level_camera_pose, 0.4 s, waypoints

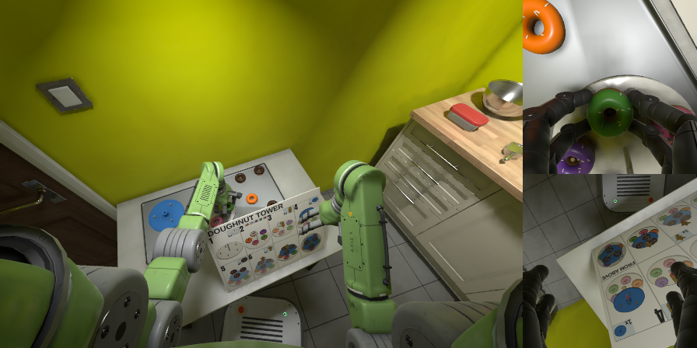R 198 601 227, 0 100 0, -100 0 8, 126, tips 18 -74 147, 18 74 147, -18 74 147, -18 -74 147. L -152 841 418, 9 100 -3, -27 0 -96, 36, tips 19 26 146, 18 -26 146, -18 -26 146, -18 28 146. Base. Camera 881, 0 81 58, 100 0 0
R550650307500600500400500508126t500500500i500500500m500500500r500500500 L462710355509600497473500404036t500500500i500500500m500500500r500500500 B500500500

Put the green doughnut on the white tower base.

L462712354508600497472499404033t500498500i500502500m500503500r500497500
